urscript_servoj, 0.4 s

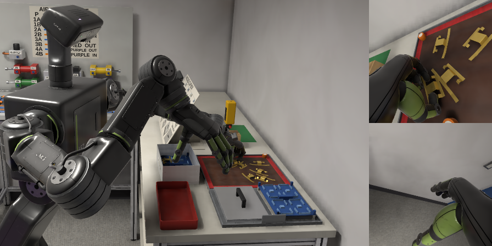R joints 92 42 -54 114 -110 109 -120, 462 -169 363, 0 0 -100, 100 0 0, 96, tips 15 -12 123, 21 106 124, 4 106 125, -13 107 122, -28 104 102. L joints 19 69 -26 71 41 -51 54, 462 651 7, 2 3 -100, -66 -75 -3, 14, tips 18 -27 106, 17 -68 108, 6 -43 74, -10 -40 66, -22 -39 59. Torso joints 468. Base. Camera 612 -1026 754, -21 92 -33, 97 24 5
servoj([1.5978, 0.7330, -0.9387, 1.9935, -1.9213, 1.9073, -2.0860]) # right
rq_move(0) # right
set_thumb([0.015, -0.012, 0.123]) # right
set_index([0.021, 0.106, 0.124]) # right
set_middle([0.004, 0.106, 0.125]) # right
set_ring([-0.013, 0.107, 0.122]) # right
set_little([-0.028, 0.104, 0.102]) # right
servoj([0.3282, 1.2003, -0.4532, 1.2380, 0.7201, -0.8874, 0.9399]) # left
rq_move(218) # left
set_thumb([0.018, -0.027, 0.106]) # left
set_index([0.017, -0.068, 0.108]) # left
set_middle([0.006, -0.043, 0.074]) # left
set_ring([-0.010, -0.040, 0.066]) # left
set_little([-0.022, -0.039, 0.059]) # left
set_torso([0.468])
set_base([0.000, 0.000, 0.0000])

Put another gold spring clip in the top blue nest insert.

servoj([0.3307, 1.1991, -0.4532, 1.2353, 0.7212, -0.8878, 0.9371]) # left
rq_move(241) # left
set_thumb([0.018, -0.032, 0.106]) # left
set_index([0.019, -0.059, 0.108]) # left
set_ring([-0.010, -0.040, 0.065]) # left
set_little([-0.021, -0.039, 0.059]) # left
set_base([0.000, 0.000, 0.0005])
